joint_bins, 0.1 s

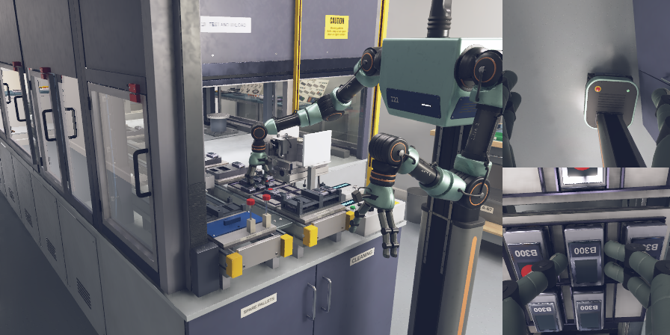R joints -2 52 65 56 -73 -36, 369 -618 184, 1 0 -100, 96 27 1, 35, tips 0 -27 145, 12 25 146, -12 25 146. L joints 2 -2 120 -3 -114 89, 427 230 310, 13 1 -99, 2 -100 0, 126, tips 0 75 145, 12 -74 147, -12 -74 147. Torso joints 931. Base. Camera 1092 1034 798, -37 -88 -29, -92 39 0

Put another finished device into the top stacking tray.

128 128 128 128 128 128 58 128 130 128 128 125 128 128 125 128 128 128 128 128 128 128 255 128 128 128 128 128 128 128 128 128 128 128 128 128
